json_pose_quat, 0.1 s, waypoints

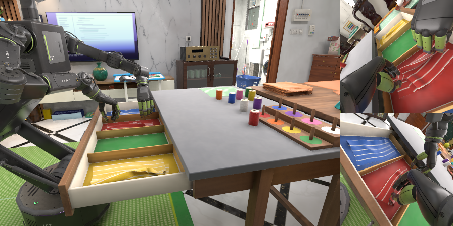R 360 -137 707, -2 -1 -100, 83 56 -2, 12, tips 15 35 124, 21 61 125, 4 62 125, -13 61 121, -28 63 109. L 518 -100 710, 0 0 -100, -15 99 0, 14, tips 15 -33 124, 21 -62 125, 4 -62 125, -13 -62 122, -27 -63 109. Base. Camera 625 -1037 1041, 3 94 -33, 100 -4 -2
{"right": {"position": [0.360, -0.137, 0.707], "rotation": [0.006, -0.471, -0.882, 0.009], "gripper": 0.012, "thumb": [0.015, 0.035, 0.124], "index": [0.021, 0.061, 0.125], "middle": [0.004, 0.062, 0.125], "ring": [-0.013, 0.061, 0.121], "little": [-0.028, 0.063, 0.109]}, "left": {"position": [0.518, -0.100, 0.710], "rotation": [0.000, -0.076, 0.997, 0.000], "gripper": 0.014, "thumb": [0.015, -0.033, 0.124], "index": [0.021, -0.062, 0.125], "middle": [0.004, -0.062, 0.125], "ring": [-0.013, -0.062, 0.122], "little": [-0.027, -0.063, 0.109]}, "base": [0.000, 0.000, 0.000]}

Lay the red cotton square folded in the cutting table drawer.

{"right": {"position": [0.359, -0.127, 0.713], "rotation": [0.005, -0.471, -0.882, 0.007], "gripper": 0.008, "middle": [0.004, 0.061, 0.125], "little": [-0.028, 0.062, 0.109]}, "left": {"position": [0.513, -0.085, 0.715], "rotation": [0.009, -0.076, 0.997, -0.002], "gripper": 0.011, "thumb": [0.015, -0.035, 0.124], "index": [0.021, -0.061, 0.125], "ring": [-0.013, -0.061, 0.122]}}
